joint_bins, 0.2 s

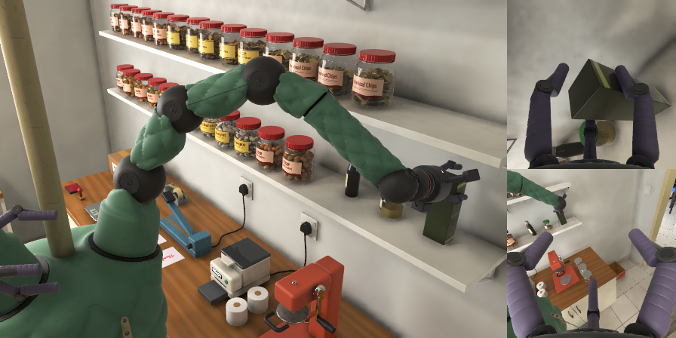R joints 19 -33 34 130 80 67 22, 361 -84 279, 47 88 -7, 83 -41 37, 102. L joints 38 17 27 73 67 -58 94, 460 782 150, 1 96 -29, 87 -15 -48, 69. Torso joints 491. Camera 887 -170 632, -70 56 -43, 62 78 0

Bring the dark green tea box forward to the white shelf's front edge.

128 128 128 128 128 128 128 255 128 128 128 128 128 128 128 150 128
